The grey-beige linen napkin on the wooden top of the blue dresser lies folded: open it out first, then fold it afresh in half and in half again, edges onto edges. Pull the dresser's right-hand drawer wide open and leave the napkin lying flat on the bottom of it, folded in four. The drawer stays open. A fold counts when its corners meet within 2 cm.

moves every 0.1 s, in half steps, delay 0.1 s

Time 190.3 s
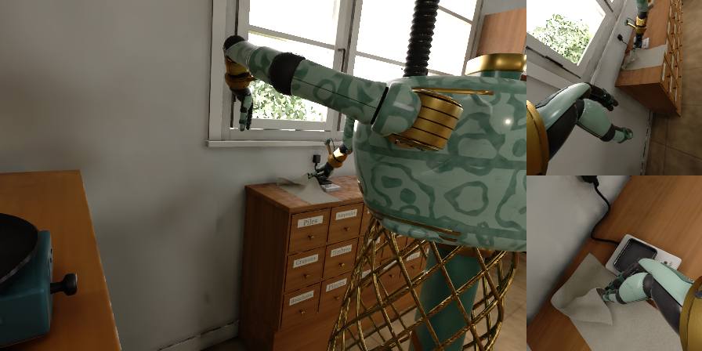C513 R557573562413550504543570558000t514531606i517542605m507541607e582492512 L489516454500600499488499401046t513491605i517431605m503431605e512488388

hold
hold
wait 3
R500498496509492495500
R499498497515482492500
R498498499516478490500
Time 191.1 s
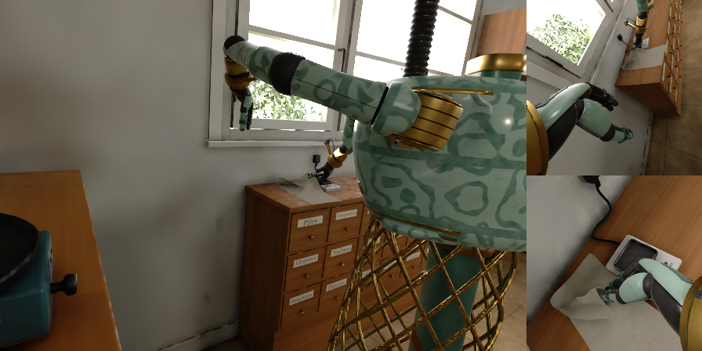C513 R556573562414551503542567561000t514531606i517542605m507541607e582492512 L489516455500600499488499401046t513491605i517431605m503431605e512488388

R498496499518478489500
R498496499518478489500
R498498499516476490500
R498498499516478490500
R498496499518478489500
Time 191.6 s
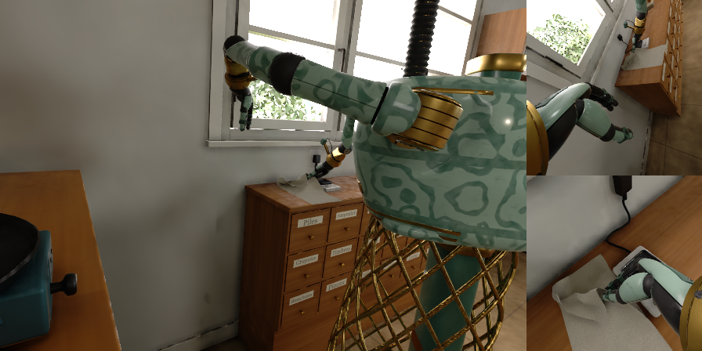C513 R556573563421561493533552579000t514531606i517542605m507541607e582492512 L489516454500600499488499401046t513491605i517431605m503431605e512488388

R498496499518478489500e511506501
R498498499516480490500
R499498497509488495500
R501498494503496499500
hold
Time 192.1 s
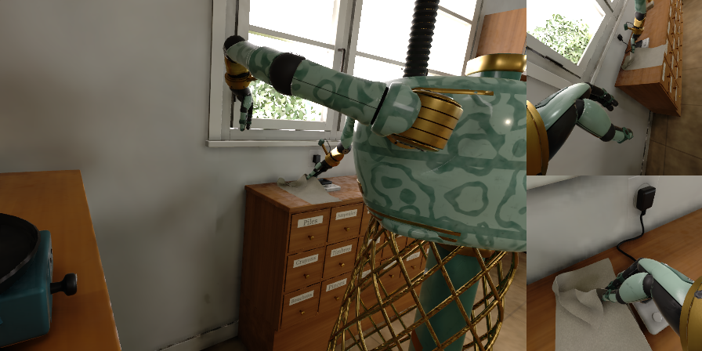C513 R555573564428569489522537590000t514531606i517542605m507541607e584493512 L489516454500600499488499401046t513491605i517431605m503431605e512488388

R503498495
hold
hold
hold
hold
hold
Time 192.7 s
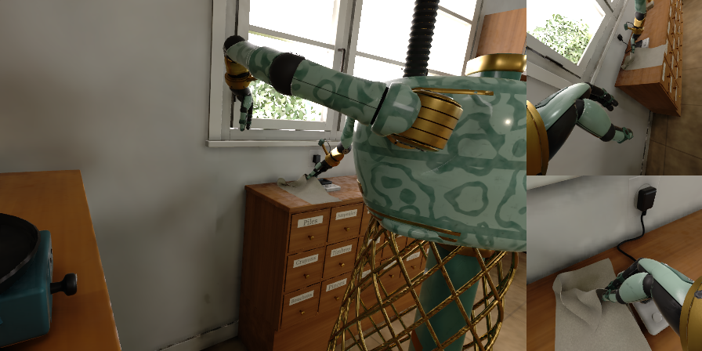C513 R555573564428569489522537590000t514531606i517542605m507541607e584493512 L489516455500600499488499401046t513491605i517431605m503431605e512488388

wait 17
Rt501522491m497492495
Rt500513495i500497498m497499497
Rt499499498i501508500m498509499
Rt499491499i501514501m500516500
Rt500489499i501516500m500516500
Rt500490500i501511500
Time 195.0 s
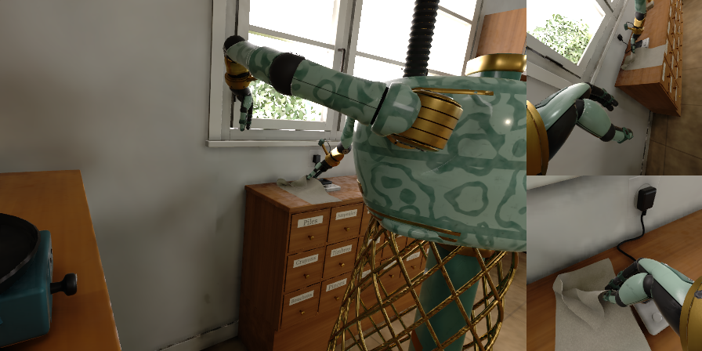C513 R555573564428569489522537590003t513531605i517547606m504547606e584493512 L489516455500600499488499401046t513491605i517431605m503431605e512488388

Rt500496499i500504499
Rt500499500m500501500
hold
hold
hold
hold
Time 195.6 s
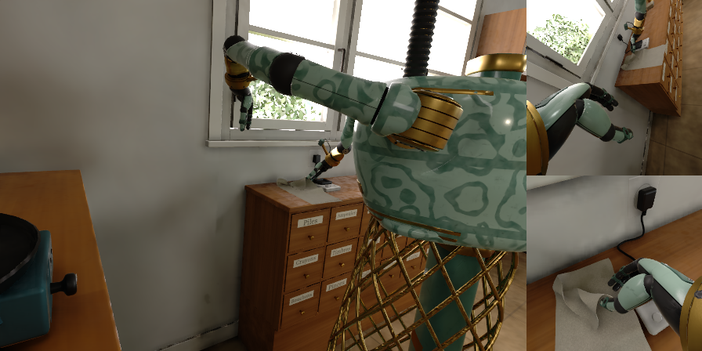C513 R555573564428569489522537590022t513522605i518557605m504557605e584493512 L489516455500600499488499401046t513491605i517431605m503431605e512488388

R504496495
R511488496
R520482496
R521480497
R521480497
R521480499
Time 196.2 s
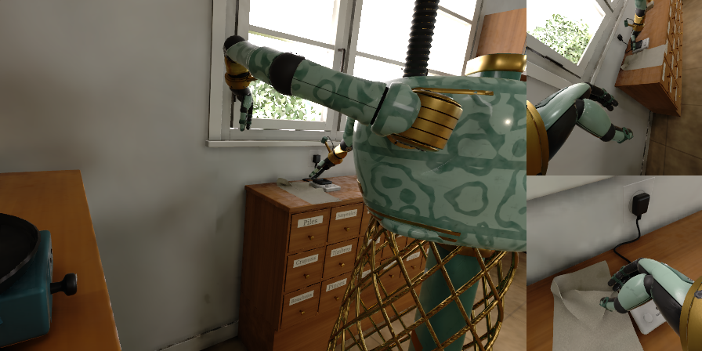C513 R558570564428569489522537590022t513522605i518557605m504557605e583491512 L489516455500600499488499401046t513491605i517431605m503431605e512488388

R517482497
R509490495
R504496497
R502498496
hold
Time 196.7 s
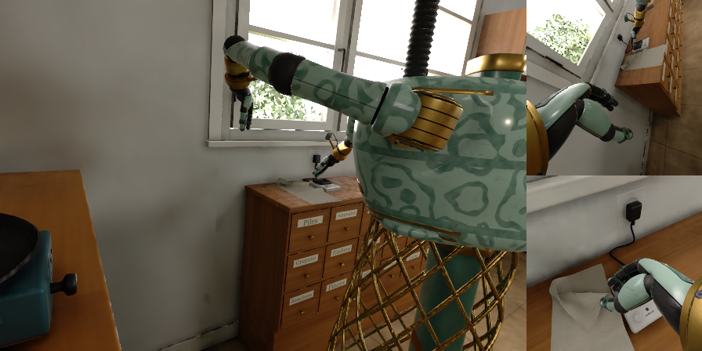C513 R561567565428569489522537590022t513522605i518557605m504557605e583489511 L489516454500600499488499401046t513491605i517431605m503431605e512488388

R501498494504496500500t500494500i500506500m500506500
R501498494515490496500e495504502
R501498494523486493500t500495500
R501498494528482493500
R501498494528482493500
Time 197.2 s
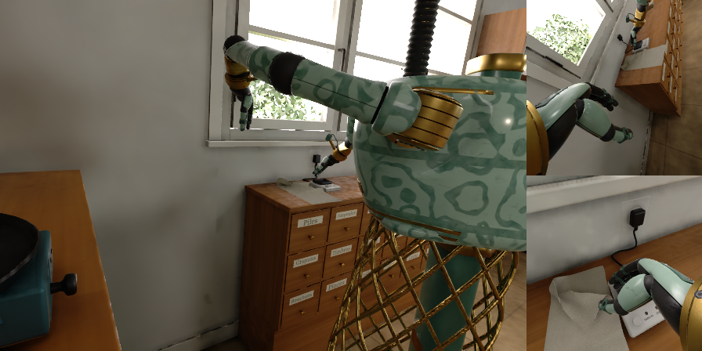C513 R561566565431572491517527595033t513517605i518562605m504562605e582488511 L489516455500600499488499401046t513491605i517431605m503431605e512488388

R501498494528482493500
R499500493528482493500e495510502
R499498493527482495500
R499498493528482493500
R497498492528482493500
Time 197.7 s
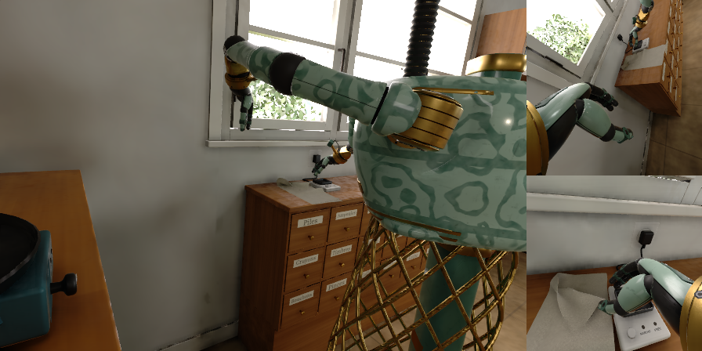C513 R561567564437578500500501600034t513516605i518563605m504563605e582489511 L489516454500600499488499401046t513491605i517431605m503431605e512488388

R497498492527482495500
R499500493527482495500
R499500493528482493500
R499498493528482493500
R499498493526482492500
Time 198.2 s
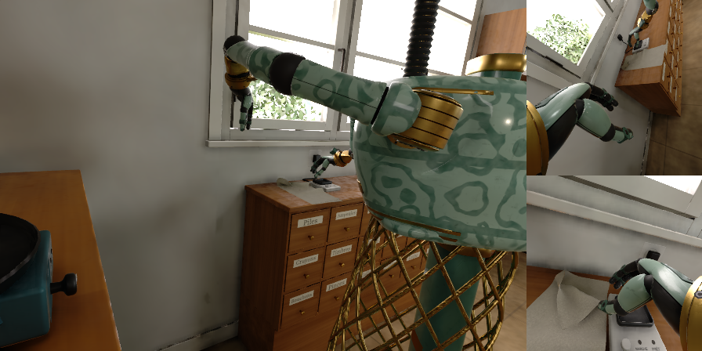C513 R560567563441580510482475595034t513516605i518563605m504563605e583492512 L489516454500600499488499401046t513491605i517431605m503431605e512488388

R497498492526482492500
R497500492527482495500
R499500493527482495500
R499500493528482493500
R497500492528482493500
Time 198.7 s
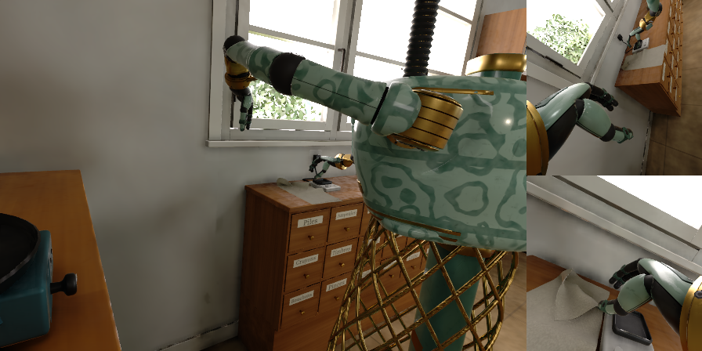C513 R559567563444580521465454581034t513516605i518563605m504563605e585496513 L489516454500600499488499401046t513491605i517431605m503431605e512488388

R497502492527482495500
R497508492527482495500
R497514492528482493500
R498518490526484492500
R498518490523484493500
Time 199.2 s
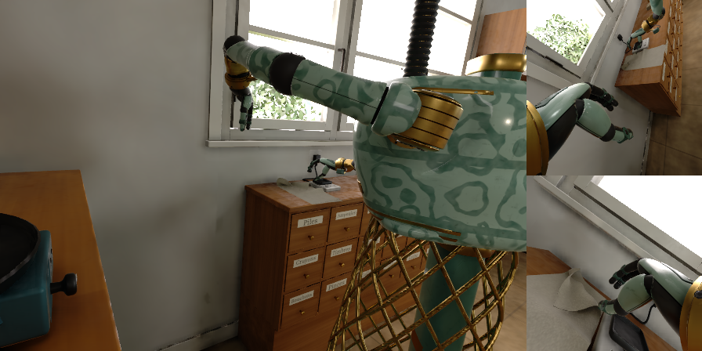C513 R558569562445577533448438559034t513516605i518563605m504563605e589503513 L489516454500600499488499401046t513491605i517431605m503431605e512488388

R497516492520486496500
R499512493517490497500
R500504496510494498500
hold
hold
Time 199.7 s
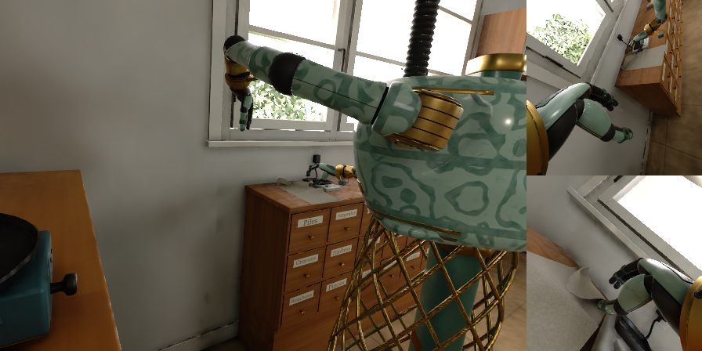C513 R558573561444573540440432541034t513516605i518563605m504563605e594510512 L489516455500600499488499401046t513491605i517431605m503431605e512488388

R490510498
R480522500497500501500
R479518501
R482506505
R484498506
